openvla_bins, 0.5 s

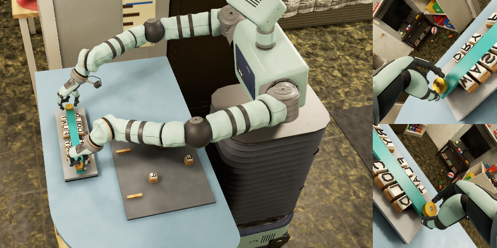R -439 -68 1757, -8 69 72, -87 29 -39, 22, tips 13 15 104, 13 63 105, 6 36 63. L -357 137 1569, -8 69 72, 97 -11 21, 7, tips -4 -26 104, 28 -53 105, 5 -37 59. Base. Camera 1308, 8 -69 -72

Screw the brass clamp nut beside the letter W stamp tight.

128 128 128 128 128 128 70 128 128 128 128 128 128 128 128 128 128 128 128 128 128 128 63 143 133 128 114 122 128 128 128 128 128 128 128
